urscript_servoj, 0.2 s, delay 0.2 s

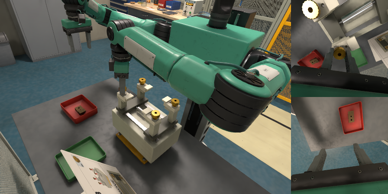R joints 102 79 -75 116 -76 112 -48, 440 -437 329, 0 0 -100, 100 -4 0, 68. L joints 101 1 -85 97 -79 94 -125, 442 -135 267, 0 0 -100, 67 74 0, 28. Torso joints 592. Base. Camera 772 279 631, -59 -52 -61, -70 71 7
servoj([1.7757, 1.3790, -1.3171, 2.0264, -1.3267, 1.9571, -0.8334]) # right
rq_move(97) # right
servoj([1.7547, 0.0171, -1.4775, 1.6957, -1.3787, 1.6379, -2.1821]) # left
rq_move(189) # left
set_torso([0.592])
set_base([0.000, 0.000, 0.0000])

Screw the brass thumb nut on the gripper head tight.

servoj([1.7763, 1.3789, -1.3167, 2.0278, -1.3260, 1.9575, -0.8318]) # right
servoj([1.7405, 0.0177, -1.4627, 1.7008, -1.3893, 1.6541, -2.4216]) # left
rq_move(254) # left
set_base([0.000, 0.000, 0.0003])
